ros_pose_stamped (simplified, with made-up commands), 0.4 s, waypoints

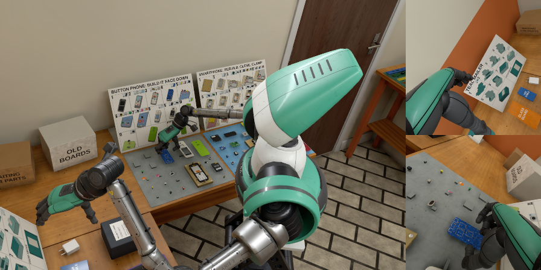R 382 -464 851, -6 9 -99, 84 55 0, 31, tips 16 15 107, 16 78 108, 6 44 74, -10 40 66, -21 39 59. L 530 276 1293, 0 0 -100, -100 0 0, 96, tips 15 12 123, 21 -106 124, 4 -106 125, -13 -107 122, -28 -104 102. Base. Camera 237 854 2098, 0 -76 -64, -99 -9 11
right_pose: {position: {x: 0.3819, y: -0.4638, z: 0.8507}, orientation: {x: -0.476, y: -0.878, z: -0.025, w: 0.046}}
right_gripper: {position: 0.0310}
right_thumb: {thumb_x: 0.0160, thumb_y: 0.0150, thumb_z: 0.1072}
right_index: {index_x: 0.0160, index_y: 0.0783, index_z: 0.1078}
right_middle: {middle_x: 0.0058, middle_y: 0.0437, middle_z: 0.0738}
right_ring: {ring_x: -0.0098, ring_y: 0.0401, ring_z: 0.0657}
right_little: {little_x: -0.0212, little_y: 0.0389, little_z: 0.0595}
left_pose: {position: {x: 0.5303, y: 0.2764, z: 1.2928}, orientation: {x: -0.707, y: 0.707, z: 0.000, w: 0.000}}
left_gripper: {position: 0.0960}
left_thumb: {thumb_x: 0.0151, thumb_y: 0.0120, thumb_z: 0.1231}
left_index: {index_x: 0.0211, index_y: -0.1057, index_z: 0.1242}
left_middle: {middle_x: 0.0040, middle_y: -0.1062, middle_z: 0.1253}
left_ring: {ring_x: -0.0125, ring_y: -0.1069, ring_z: 0.1215}
left_little: {little_x: -0.0281, little_y: -0.1044, little_z: 0.1022}
base: {forward: 0.0000, left: 0.0000, turn_left: 0.000}

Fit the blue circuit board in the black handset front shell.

right_pose: {position: {x: 0.3904, y: -0.4664, z: 0.8416}, orientation: {x: -0.476, y: -0.878, z: -0.024, w: 0.043}}
right_gripper: {position: 0.0308}
right_thumb: {thumb_x: 0.0156, thumb_y: 0.0156, thumb_z: 0.1070}
right_index: {index_x: 0.0161, index_y: 0.0777, index_z: 0.1080}
right_middle: {middle_x: 0.0058, middle_y: 0.0437, middle_z: 0.0736}
right_ring: {ring_x: -0.0099, ring_y: 0.0401, ring_z: 0.0652}
right_little: {little_x: -0.0210, little_y: 0.0389, little_z: 0.0591}
left_pose: {position: {x: 0.5298, y: 0.2765, z: 1.2929}, orientation: {x: -0.707, y: 0.707, z: 0.000, w: 0.000}}
base: {forward: -0.0001, left: 0.0002, turn_left: 0.001}
